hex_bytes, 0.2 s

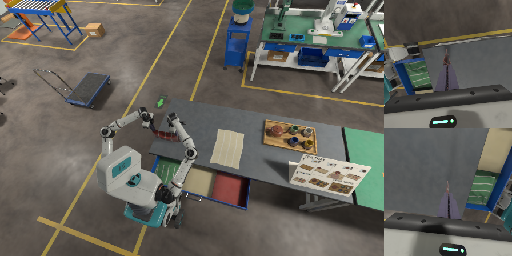R -238 1275 713, -5 100 1, -26 0 -96, 3. L -444 1277 771, 5 100 -1, 26 0 96, 3. Base. Camera 2284, -7 85 52, 100 8 0

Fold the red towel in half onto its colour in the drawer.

800800800800800800FF6800800800800800800FB67F8800814
